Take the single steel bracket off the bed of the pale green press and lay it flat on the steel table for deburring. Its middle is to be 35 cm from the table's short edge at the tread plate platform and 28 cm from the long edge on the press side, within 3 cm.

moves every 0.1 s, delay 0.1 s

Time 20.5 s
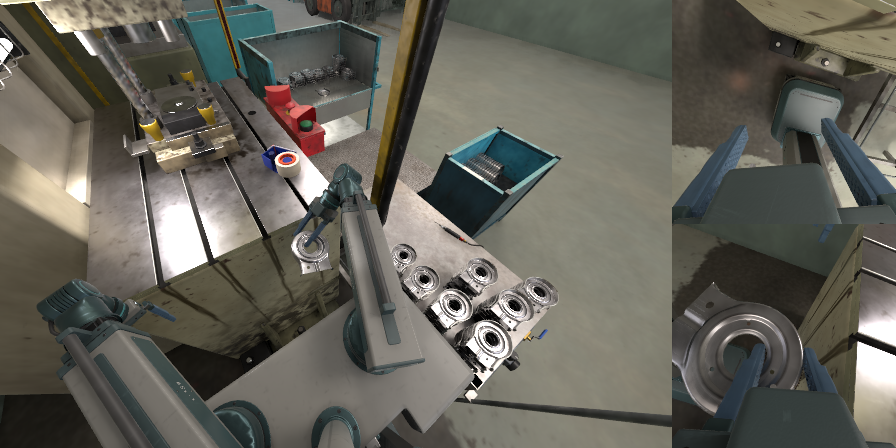C553 R471654347440565454431486571040e511613351 L371676284509599494559500581080e387613273

R501499500
R501501500 L500502499
R501505499e500507501 L500506499e500507500
R500509499e499510501 L501509499e500510500
R500512499e499513501 L501512499e500513500
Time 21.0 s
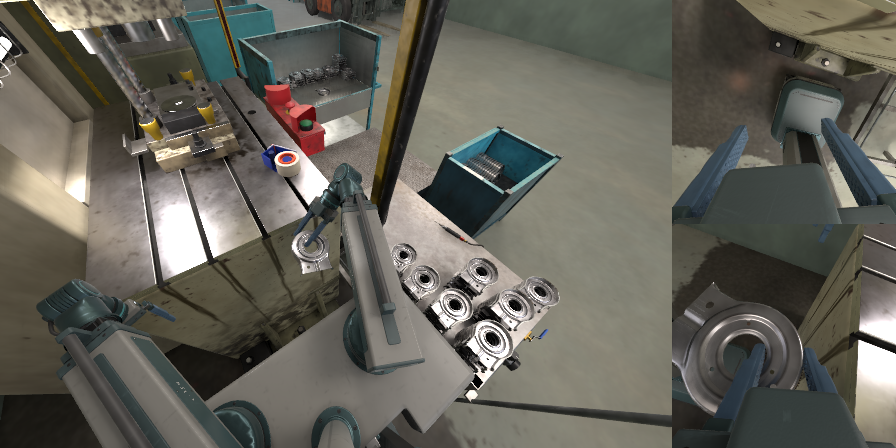C553 R471654347439565454431486571040e511613351 L371676283509599494559500581080e387613273

R501515499e499516501 L500515499e500516500
R501518499e500519501 L500518500e500519500
R501521499e499520501 L501521500e501520500
R501523500e498521500 L501524499e501521499
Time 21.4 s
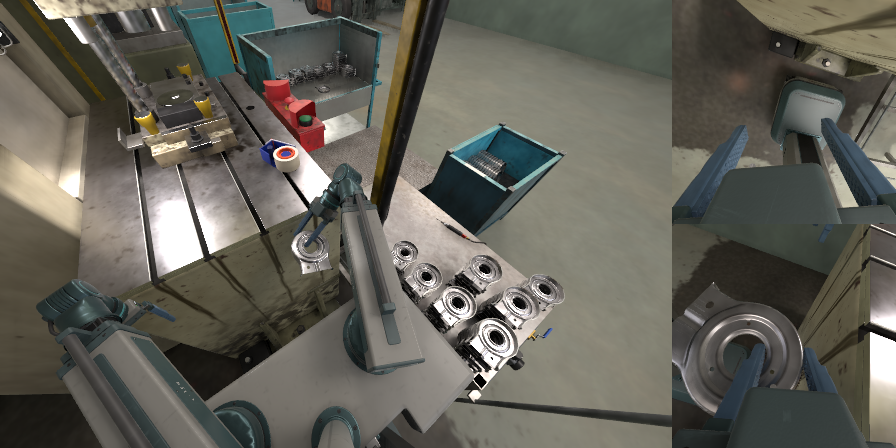C553 R471654347440565454431486571040e511613351 L371676284509599494559500581080e387613273

R501526500e498521500 L500527499e501521499
R500526499499500500500e498522499 L500528499e501522499
R500525499e498521500 L500528499e501521500
R501523499e500521501 L500527499e500521500
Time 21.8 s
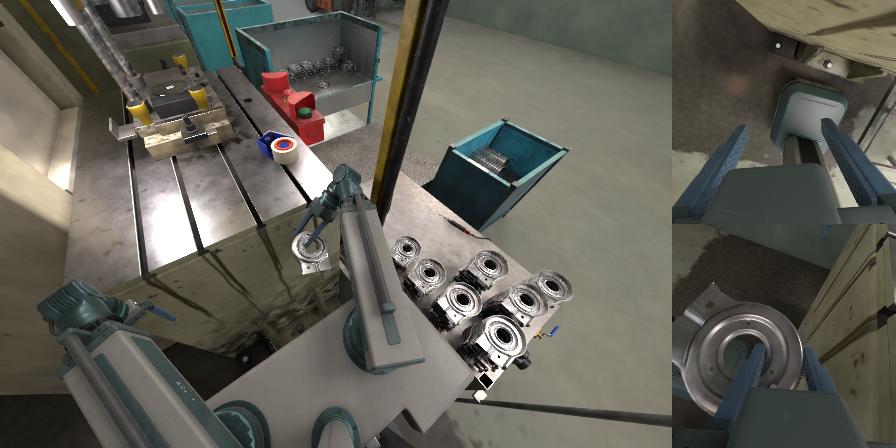C553 R471655347441566455431486571040e511613350 L371676283508600494559500581080e387613273

R501523499e500521501 L501527499e500521500
R501523499e500521501 L501527499e500521500
R501523500e500521501 L500526500e500521500
R501524500e499521501 L500528500e500521500
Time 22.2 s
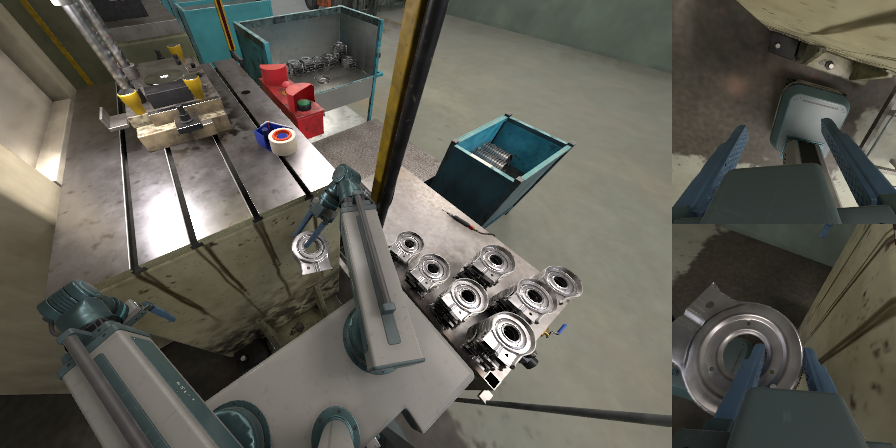C553 R471655347441566454431487571040e511614350 L371676283508600494559500581080e387614273

R501525499e499522500 L501528499e501522500
R500522499e499521500 L501526499e500521500
R500522499e500521501 L500526499e500521500
R501523500e500521501 L500527500e500521500
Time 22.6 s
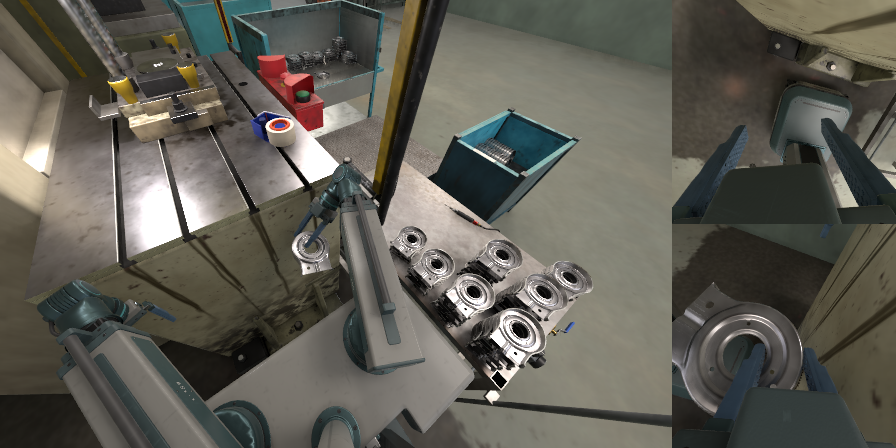C553 R471655347440566454431487571040e511614350 L371676283508600494559500581080e387614273

R501524499e499521500 L500527499e500521500
R501524499e499522500 L500528499e500522500
R501524499e499521500 L500528499e501521500
R501523500e500521501 L501526500e500521500
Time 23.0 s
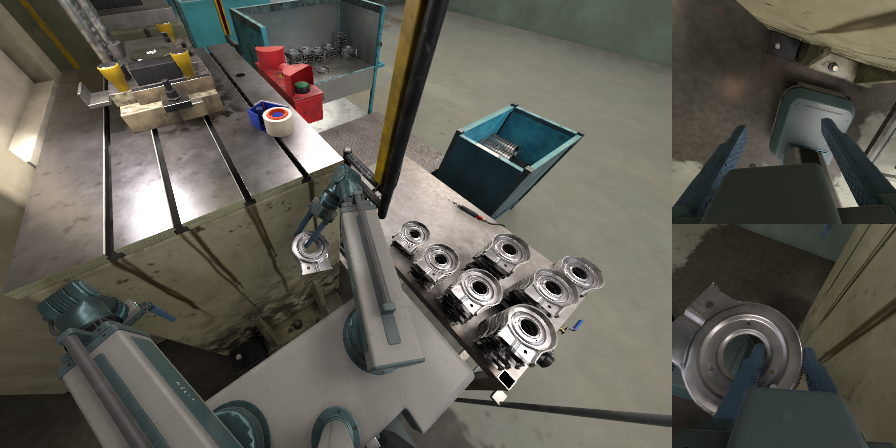C553 R471655347441566455431487571040e511614350 L371676283508600494559500581080e387614273

R500522500e500521501 L501526500e500521500
R500523499e499521501 L500527499e500521500
R501523499e499521500 L500527499e500521500
R501523499e500521501 L500526499e500521500
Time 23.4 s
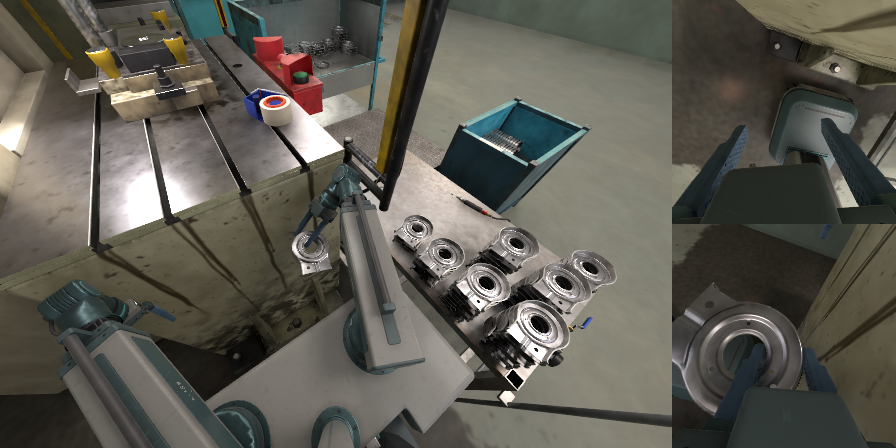C553 R471655347441566454431487571040e511614350 L371676283508600494559500581080e387614273

R501524500e499522500 L501528500e501522500
R501524500e499521501 L501527500e501521500
R501522499e500521501 L500526499e500521500
R500523499e500522500 L500527499e500522500
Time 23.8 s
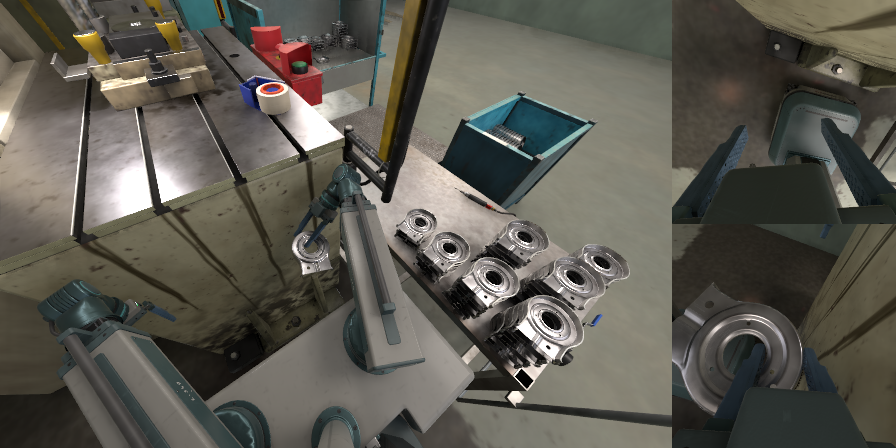C553 R471655347441566455431487571040e511613350 L371676284508600494559500581080e387613273

R500523500e499521501 L500526499e500521500
R501524500e499522501 L500528500e500522500
R501523499e500521500 L500526500e500521500
R501523499e499522500 L501527499e501522500
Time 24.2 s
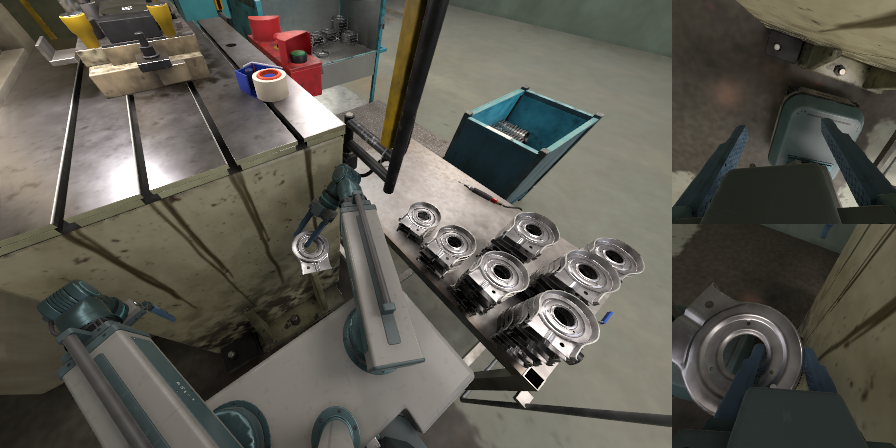C553 R471655347441566455431487571040e511613351 L371676283508600494559500581080e387613273

R501523499e499521501 L501527499e501521500
R501523500e499521501 L500527499e500521500
R500521500e500521501 L500525500e499521500
R500519499e501522502 L500522500e499522501
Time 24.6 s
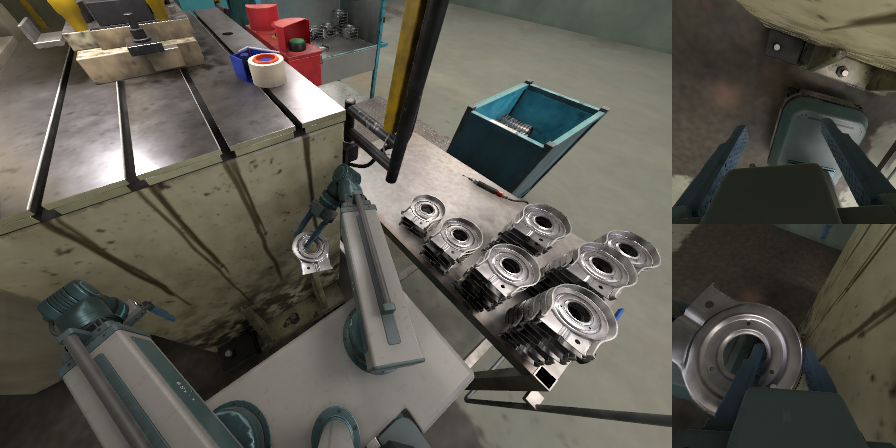C553 R471655347440566454431487571040e511614351 L371676283508600494559500581080e387614273

R501515499e501519502 L500518500e499519501
R501510500e501513502 L501512499e500513500
R501506500e499508501 L501507499e500508500
R500503499e499504500 L500503499e500504500
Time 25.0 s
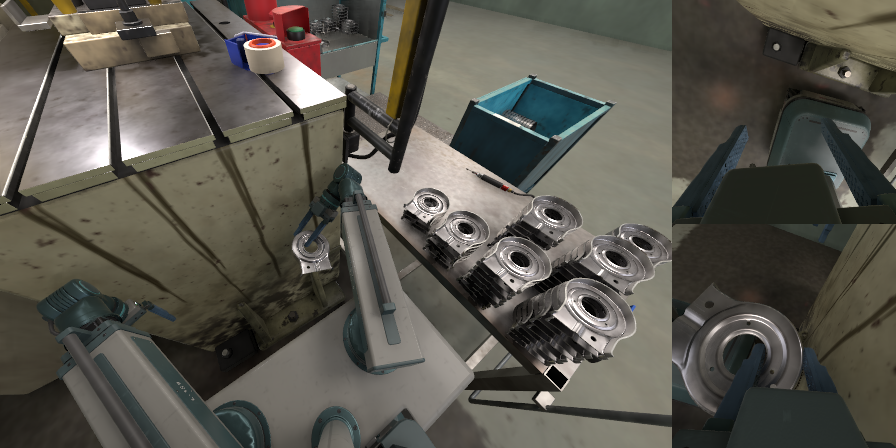C553 R471654347440565454431486571040e511614351 L371676283509599494559500581080e387614273

hold
hold
R510497508502502502500
R520495518504506506500
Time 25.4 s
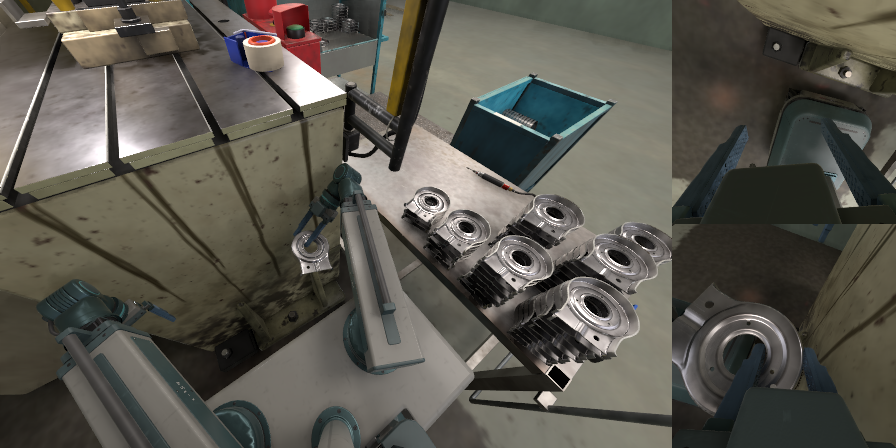C553 R471654348439565454431486571040e513613351 L371676283509599494559500581080e387613273

R529491525506509509500 L501499500
R535488528507510510500
R538487531507511511500
R540486532507511510500
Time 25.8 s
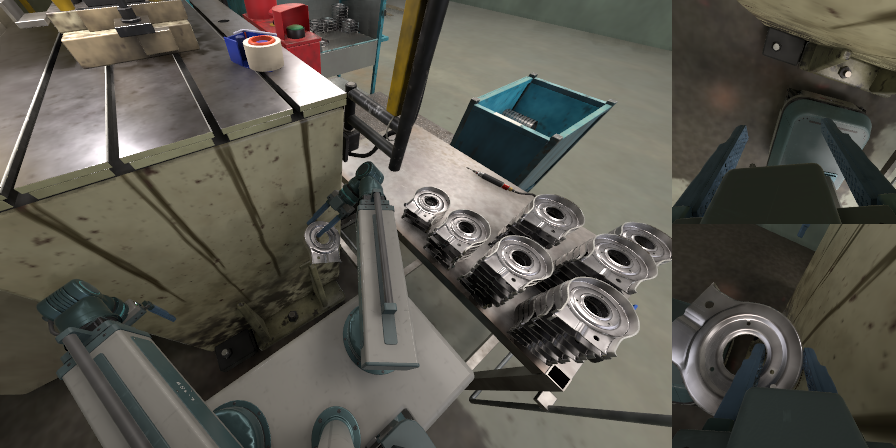C553 R483651357427560468443472577040e526613352 L371676284509599494559500581080e387613273

R539485533506510509500
R538485535506510509500
R537485536505510508500
R536485537503509507500
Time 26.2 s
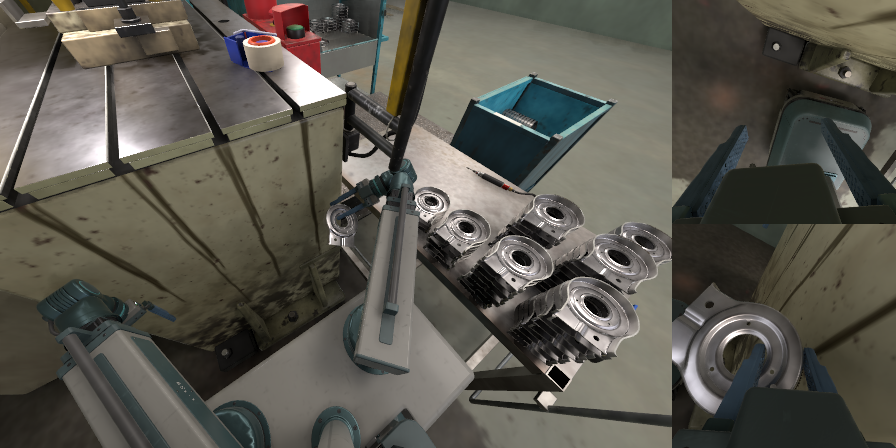C553 R502644374414549489463454581040e550613358 L371676284509599494559500581080e387613273

R533486539501509506500
R531486542500511506500
R531488544498512505500
R531491543496513504500
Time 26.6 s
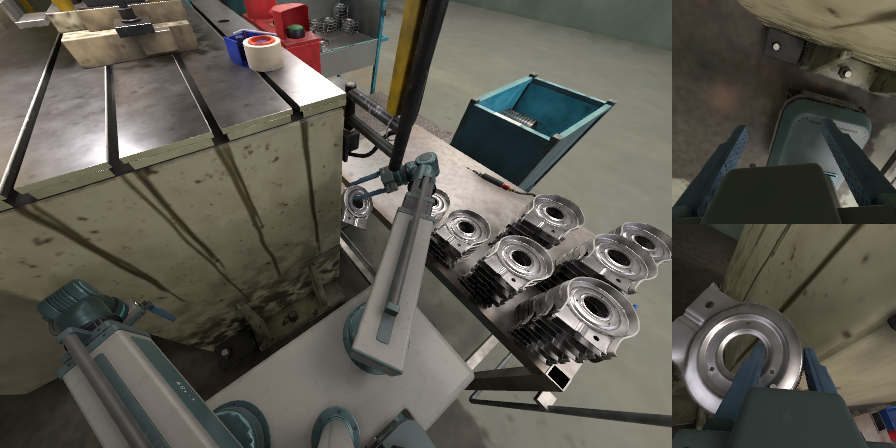C553 R516640390409542502479450584040e562613366 L371676284509599494559500581080e387613273

R532494543495515503500
R531496541494516502500
R528498539492516501500
R525500537491516501500
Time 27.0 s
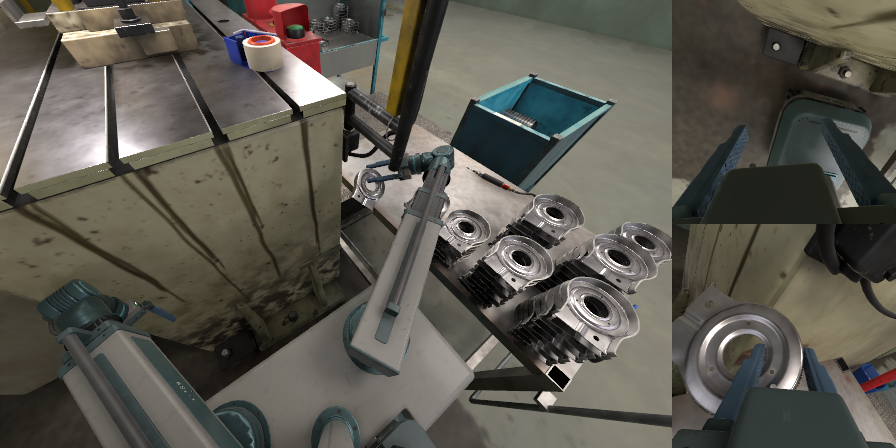C553 R530637409409538519500455589040e574613375 L371676284509599494559500581080e387613273

R523501534492516501500
R521501532492516501500
R520502531491517501500
R519504529491517500500
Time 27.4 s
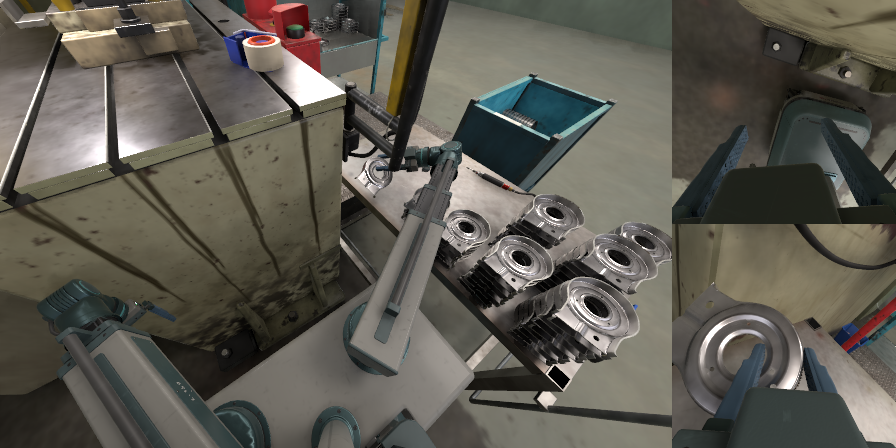C553 R541638425415540536523467591040e581613380 L371676284509599494559500581080e387613273

R519504527492517500500
R519504524492516501500
R520504522492516501500
R522505520492517501500
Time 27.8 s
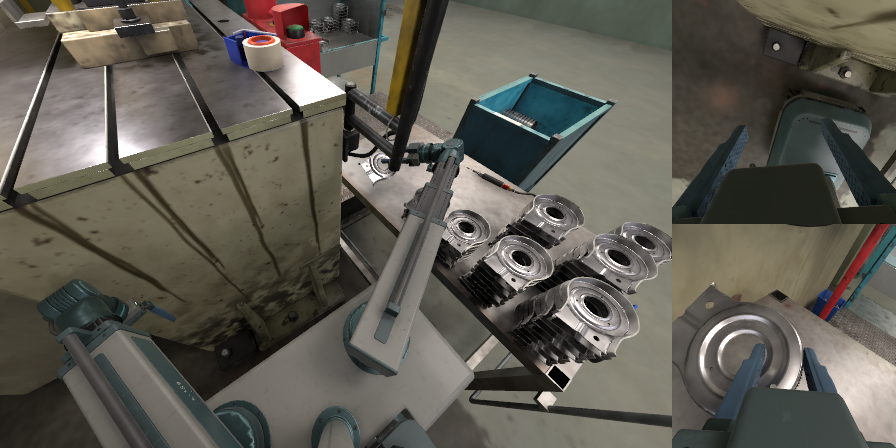C553 R550641437426544551547479586040e583613383 L371676284509599494559500581080e387613273

R523505516492517501500
R525504513493517501500
R528504509494517501500
R531504506494517501500
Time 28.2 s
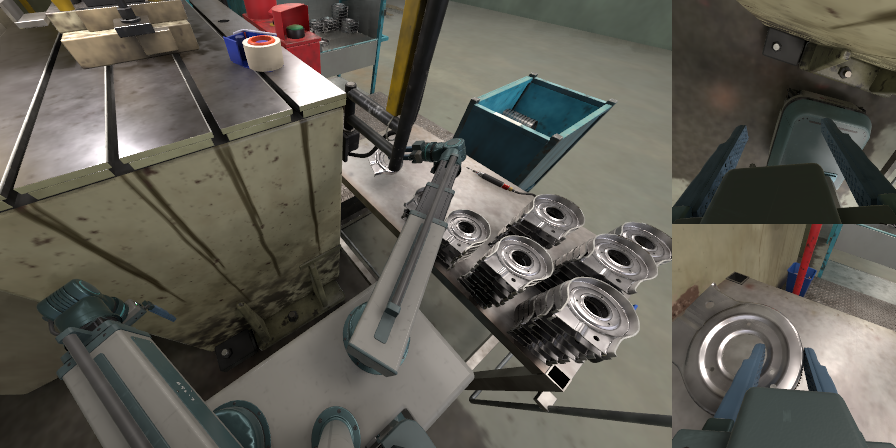C553 R560644445440549564568489572040e584613384 L371676283509599494559500581080e387613273

R534504501494517502500
R536504497494517502500
R539504492495518501500
R541504488496518500500
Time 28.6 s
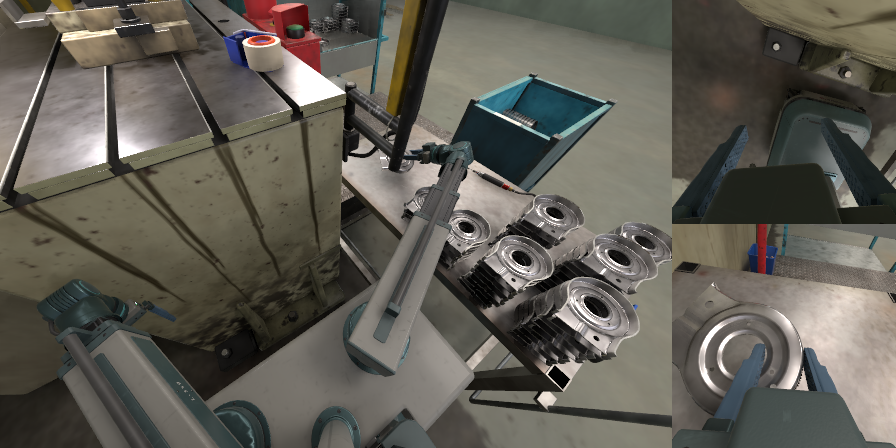C553 R578647446460554574587497550040e589613377 L371676283509599494559500581080e387613273

R543503483496517500500
R543503479496517501500
R541503477496516501500
R535504478496514500500
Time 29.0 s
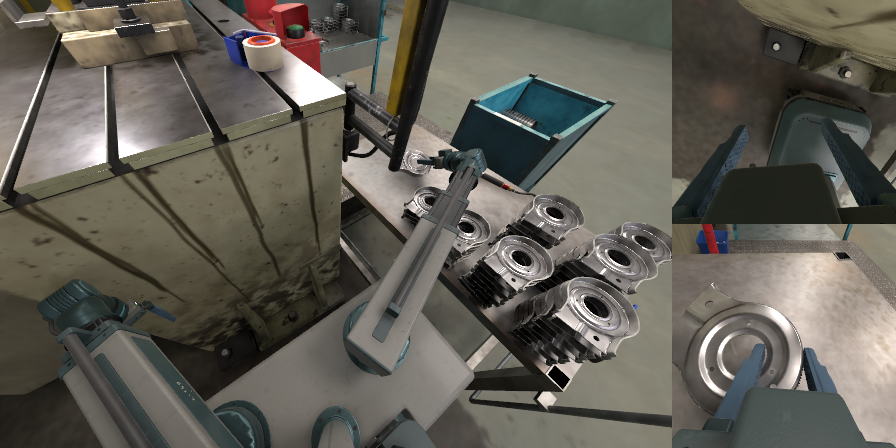C553 R595649439478557579596499528040e593613370 L371676283509599494559500581080e387613273

R521509486493509499500
R506515495490503498500
R500516500488500498500
R499514499489499499500
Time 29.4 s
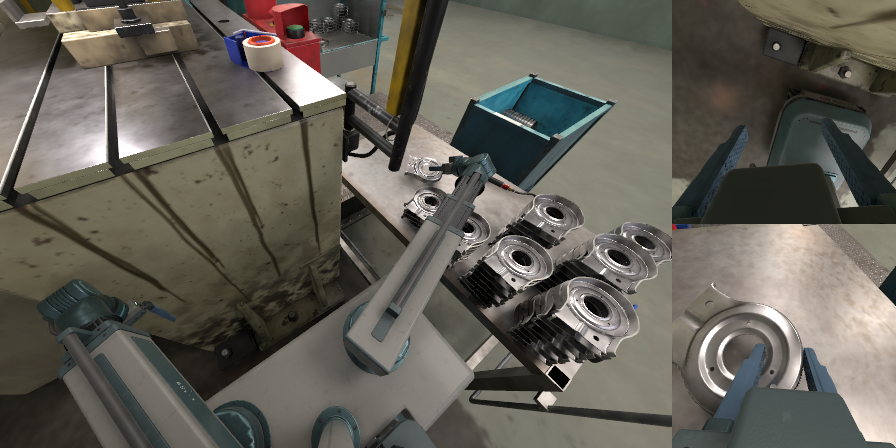C553 R604654433490565575599499514040e594613367 L371676284509599494559500581080e387613273

R499509499492500500500
R499505499494500500500
R499502499496500500500
R500501499
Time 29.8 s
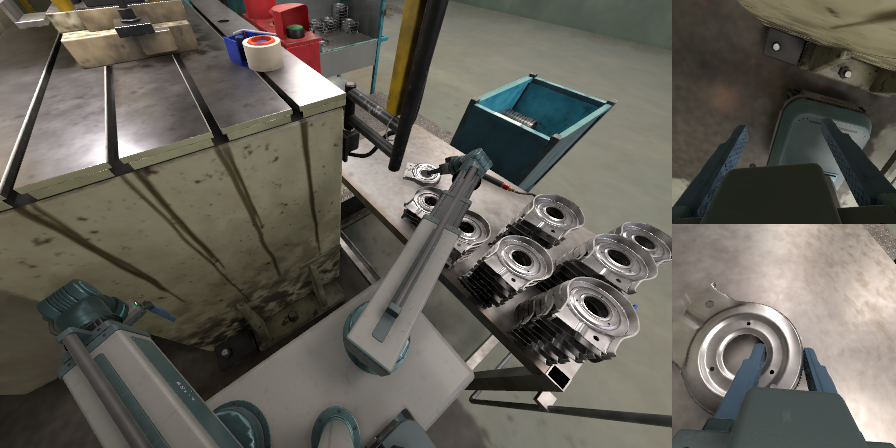C553 R604660433490575566599500515040e595613373 L371676284509599494559500581080e387613273

hold
hold
R500498499499500500500
hold
hold
hold
R500499500500500500528
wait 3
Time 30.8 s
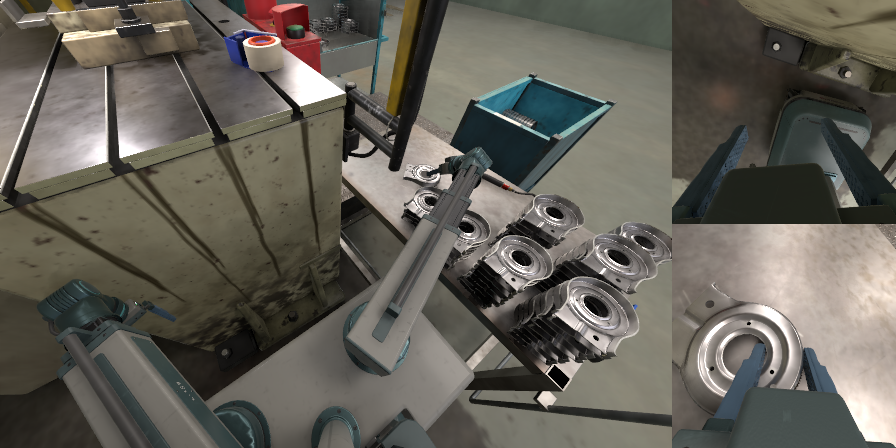C553 R604661433490576564599501514040e595613373 L371676284509599494559500581080e387613273

hold
hold
hold
hold
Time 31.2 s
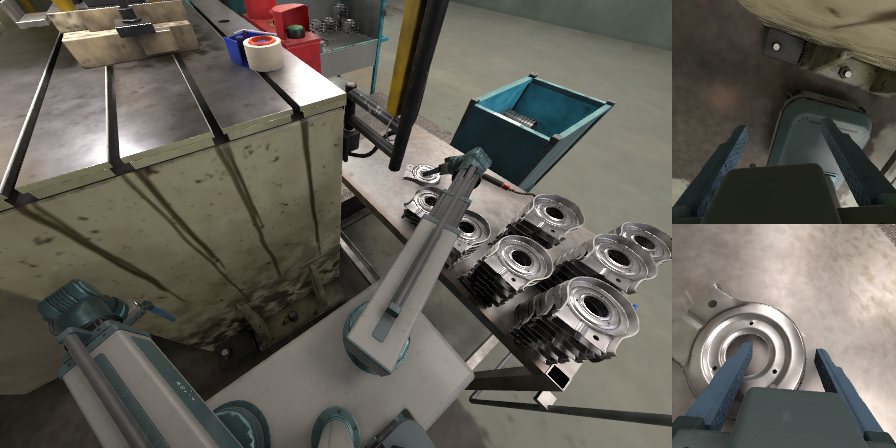C553 R604661433490576564599501514067e595613373 L371676284509599494559500581080e387613273

R502499501
R502493501505499499500
R501485500510498499500
R498477499514499501500 L500499499
R499471499516500503500
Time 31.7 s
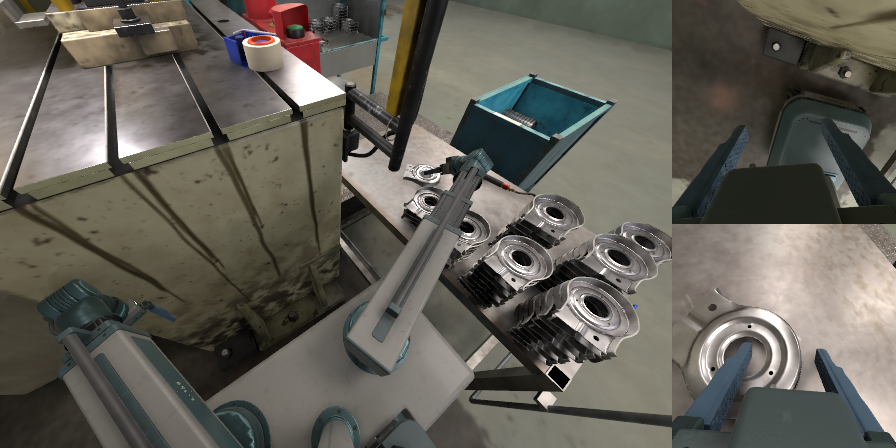C553 R604658433490571569599499516068e595613370 L371676284508599494559500581080e387613273

R500467499518500503500
R500465499518499503500
R499466499517499503500
R499470499515500503500
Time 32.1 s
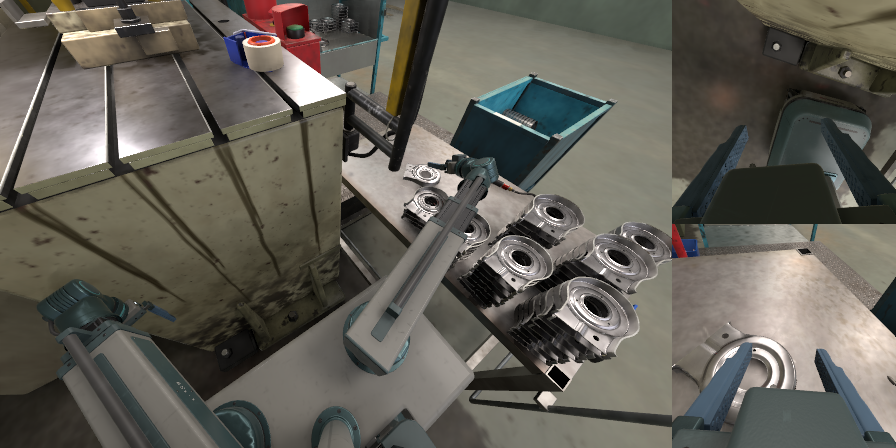C553 R604643433486548587599499516068e596613359 L371676283509599494559500581080e387613273

R500479499510500502500
hold
hold
hold
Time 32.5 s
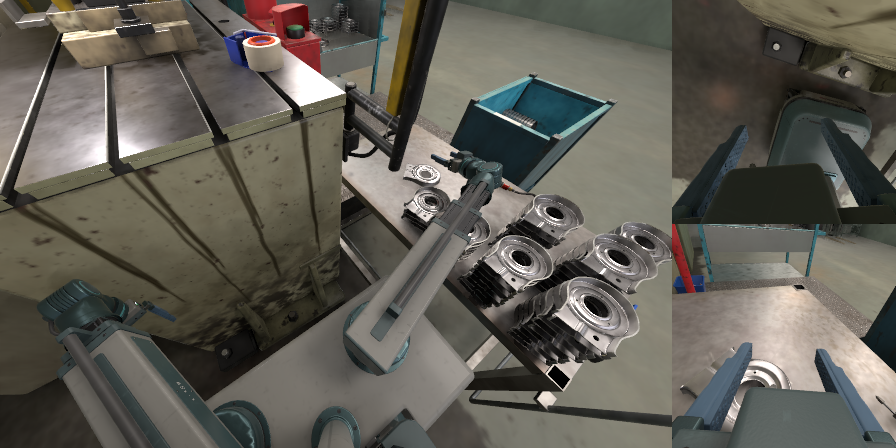C553 R604637433486537592599499516068e596613357 L371676284509599494559500581080e387613273

hold
hold
R499499500
hold
R499499500
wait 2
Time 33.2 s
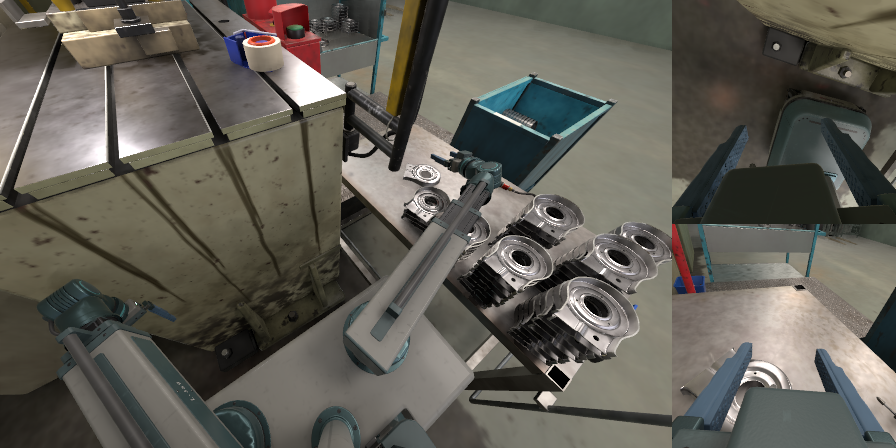C553 R604637433485537592599499516068e596613358 L371676284509599494559500581080e387613273

hold
hold
hold
hold
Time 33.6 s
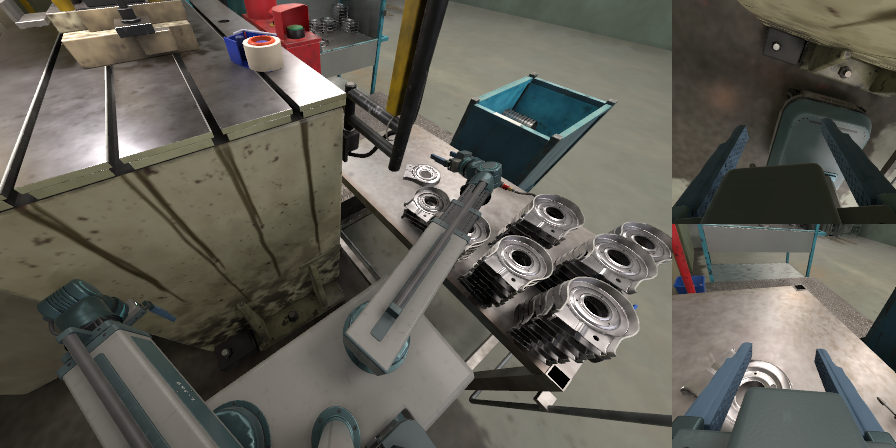C553 R604637433485538592599499516068e596613358 L371676284509599494559500581080e387613273

hold
hold
hold
hold
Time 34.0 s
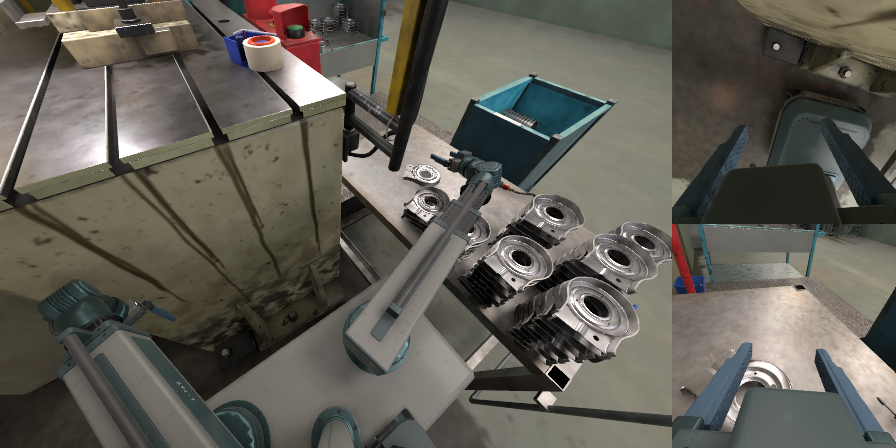C553 R604637433485538592599499516068e596613358 L371676284509599494559500581080e387613273

done
